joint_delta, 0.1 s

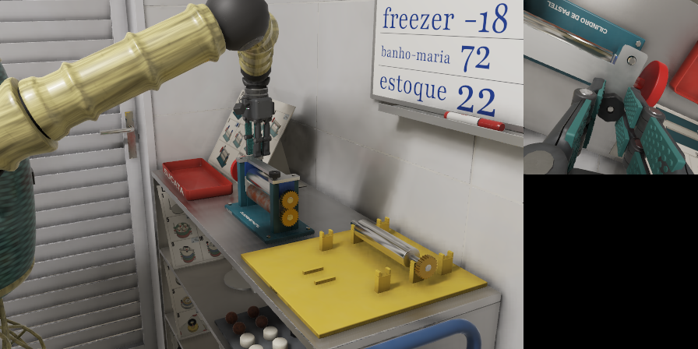R joints 115 15 61 86 117 73 -122, 797 55 175, 0 -1 -100, -4 100 -1, 24. Torso joints 696. Base. Camera 89 -1170 546, 48 82 -30, 86 -51 -2

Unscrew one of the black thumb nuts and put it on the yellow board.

R500499500500500500502513 B500500500
